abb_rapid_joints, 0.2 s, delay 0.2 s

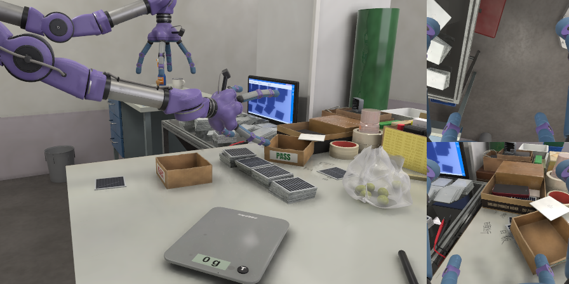R joints 52 -4 23 95 -20 43, 967 -104 136, 90 37 -23, 11 -72 -69, 195, tips 0 -110 179, 110 0 178, 1 109 179, -110 0 179. L joints 66 4 44 58 -143 123, 777 305 259, 0 0 -100, -35 -94 0, 195, tips 0 110 179, 110 0 179, 0 -110 179, -110 0 179. Camera 464 -1159 361, 32 91 -26, 94 -33 0
T_ROB_R: MoveAbsJ [51.7,-4.3,23.2,94.6,-20.3,43.2], vmax, fine, tool0;
T_ROB_R: g_MoveTo 195.4;
T_ROB_R: Set_thumb [0.0,-109.9,179.1];
T_ROB_R: Set_index [109.5,0.2,178.5];
T_ROB_R: Set_middle [0.9,108.9,178.9];
T_ROB_R: Set_ring [-109.5,0.4,178.7];
T_ROB_L: MoveAbsJ [66.2,3.9,44.3,58.0,-143.1,122.5], vmax, fine, tool0;
T_ROB_L: g_MoveTo 195.4;
T_ROB_L: Set_thumb [0.0,109.8,178.8];
T_ROB_L: Set_index [109.9,0.0,178.8];
T_ROB_L: Set_middle [0.0,-109.8,178.8];
T_ROB_L: Set_ring [-109.9,0.0,178.8];

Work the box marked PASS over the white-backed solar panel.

T_ROB_R: MoveAbsJ [47.2,-4.2,31.4,83.5,-21.1,55.2], vmax, fine, tool0;
T_ROB_R: Set_thumb [0.0,-110.7,178.8];
T_ROB_R: Set_index [109.2,0.2,178.6];
T_ROB_R: Set_middle [0.2,110.3,178.7];
T_ROB_L: MoveAbsJ [66.2,3.9,44.2,57.9,-143.1,122.5], vmax, fine, tool0;
